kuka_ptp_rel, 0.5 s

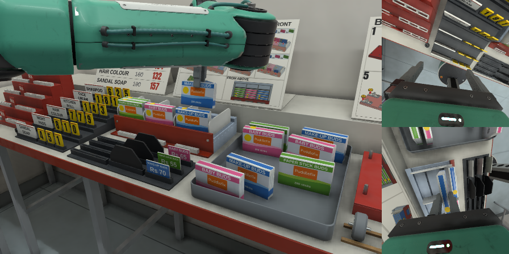R joints 80 49 -74 82 -89 105 -45, 633 -359 1018, -19 5 -98, -96 22 19, 18. L joints 76 45 -57 107 87 -115 58, 557 249 1102, 0 0 -100, 0 -100 0, 110. Torso joints 658. Base. Camera -194 -627 1226, 87 32 -38, 33 -94 -5

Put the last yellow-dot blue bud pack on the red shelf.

R: PTP_REL {A1 -0.93, A2 0.16, A3 -0.28, A4 0.07, A5 -0.46, A6 -1.05, A7 -0.26}
R: GRIP(14.1)
